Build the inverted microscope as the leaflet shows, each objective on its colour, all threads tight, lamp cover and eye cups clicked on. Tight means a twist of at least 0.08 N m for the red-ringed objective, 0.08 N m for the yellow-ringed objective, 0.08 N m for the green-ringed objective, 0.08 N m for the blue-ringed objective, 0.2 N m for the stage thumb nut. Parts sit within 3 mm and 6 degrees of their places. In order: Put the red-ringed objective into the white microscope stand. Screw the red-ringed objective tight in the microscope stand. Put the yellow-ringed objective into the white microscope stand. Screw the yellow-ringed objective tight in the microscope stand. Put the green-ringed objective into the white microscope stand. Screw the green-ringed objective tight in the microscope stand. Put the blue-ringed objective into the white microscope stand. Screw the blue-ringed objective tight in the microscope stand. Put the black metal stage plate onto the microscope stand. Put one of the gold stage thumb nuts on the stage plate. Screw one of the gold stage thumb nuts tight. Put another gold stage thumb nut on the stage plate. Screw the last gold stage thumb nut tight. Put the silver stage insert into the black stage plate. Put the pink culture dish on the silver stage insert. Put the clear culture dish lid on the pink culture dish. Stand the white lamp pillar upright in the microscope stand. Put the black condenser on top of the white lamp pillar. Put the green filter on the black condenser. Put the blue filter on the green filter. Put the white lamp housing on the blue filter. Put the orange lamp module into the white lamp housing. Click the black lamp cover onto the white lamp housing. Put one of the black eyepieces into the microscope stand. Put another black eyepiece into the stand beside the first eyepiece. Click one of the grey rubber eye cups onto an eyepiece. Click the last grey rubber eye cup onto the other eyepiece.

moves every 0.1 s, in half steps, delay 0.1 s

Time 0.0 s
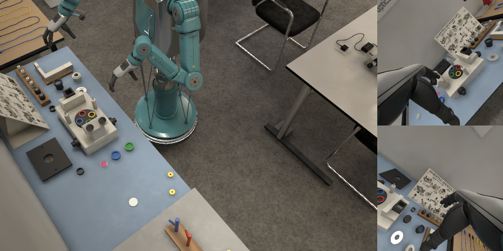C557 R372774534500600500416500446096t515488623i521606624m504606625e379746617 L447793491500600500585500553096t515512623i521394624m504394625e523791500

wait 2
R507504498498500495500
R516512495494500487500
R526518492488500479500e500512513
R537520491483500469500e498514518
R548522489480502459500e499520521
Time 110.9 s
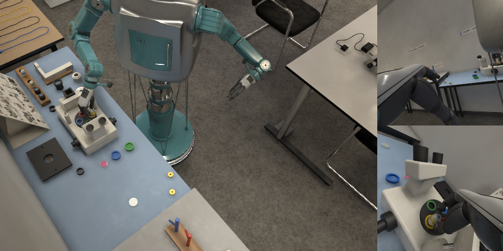C557 R402836480502600500446501416008t509530625i520561626m507545570e382789568 L577829513432567471521556580096t515512623i521394624m504394625e564778575

hold
Rt504499500i498501500
Rt503496500i498504500
Rt502496500
Rt497497500i503503500
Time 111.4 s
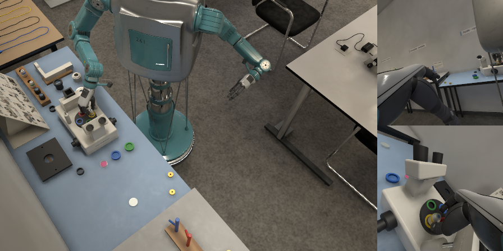C557 R402836480502600500447501415013t515526625i515564626m507545570e382789568 L577829513432567471521556580096t515512623i521394624m504394625e564778575

Rt490501500i510500500
Rt485505500i514495500
Rt487508500i513493500
Rt494508499i506492499
Rt502509499i499492498
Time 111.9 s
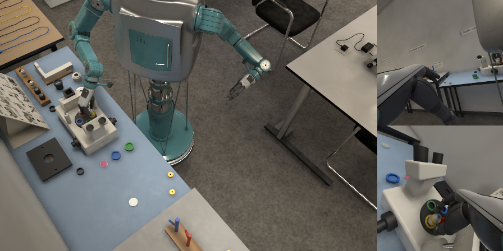C557 R402836480502600500446501416010t502528625i528562626m507545570e382789568 L577829513432567471521556580096t515512623i521394624m504394625e564778575

Rt507509499i495491498
Rt508505500i495493498
Ri495494498
Rt507503500i495494498
Rt508503499i494494497
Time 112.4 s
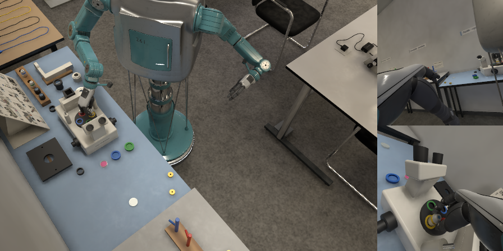C557 R402836480502600499446501416002t504534625i528558626m507545570e382789568 L577829513432567471521556580096t515512623i521394624m504394625e564778575

Rt509504499i494494498
Rt510504498i493494497
Rt510506498i493494497
Rt510507498i494493497
Rt508508498
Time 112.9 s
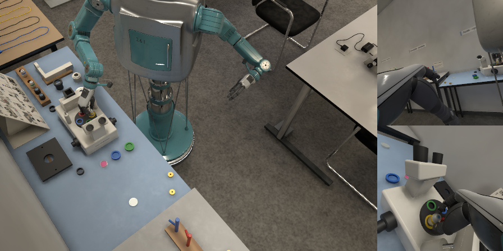C557 R402836480502600500446501416009t511529625i518561626m507545570e382789568 L577829513432567471521556580096t515512623i521394624m504394625e564778574

Rt504500500i498500500
Rt502498500i499503500
Rt502496500i499505500
Rt499497500i501503500
Rt493499500i507501500
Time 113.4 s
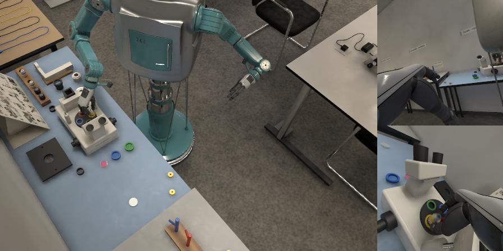C557 R402836480502600500447501415014t516525625i515565625m507545570e382789568 L577829513432567471521556580096t515512623i521394624m504394625e564778575

Rt487503500i513497500
Rt485507500i514493500
Rt491508500i509493500
Rt498509499i501492499
Rt505510499i496491498
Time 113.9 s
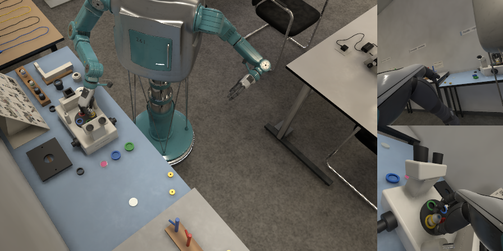C557 R402836480502600500446501416006t500531625i530559626m507545570e382789568 L577829513432567471521556580096t515512623i521394624m504394625e564778575

Rt507509499i494491498
Rt507504500i495493498
Rt507503500i495494498
Rt508503499i495494497
Rt509503499i495495497
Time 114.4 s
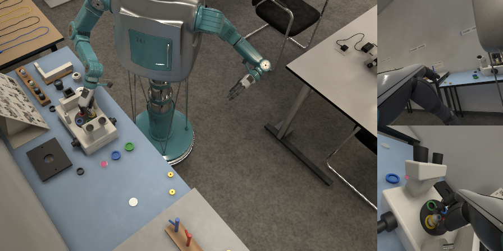C557 R402836480502600499446501416002t503534625i527558626m507545570e382789568 L577829513432567471521556580096t515512623i521394624m504394625e564778574

Rt510504498i494494497
Rt510505498i493494497
Rt510506498i493493497
Rt510507498i496493498
hold
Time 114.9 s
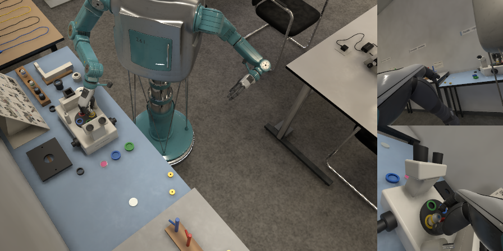C557 R401836480502600500446501416009t511529625i517561625m507545570e382789568 L577829513432567471521556580096t515512623i521394624m504394625e564778574

Rt504499500i499501500
Rt503496500i499504500
Rt501496500
Rt496498500i505503500
Rt488502500i510499500
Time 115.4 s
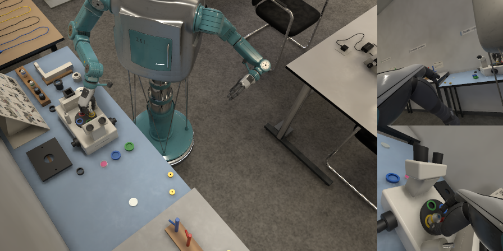C557 R402836480502600500447501415015t516525625i515565626m507545570e382789568 L577829513432567471521556580096t515512623i521394624m504394625e564778575

Rt485506500i514495500
Rt488508500i511492500
Rt496508499i505492499
Rt503509499i498491498
Rt507509499i495491498
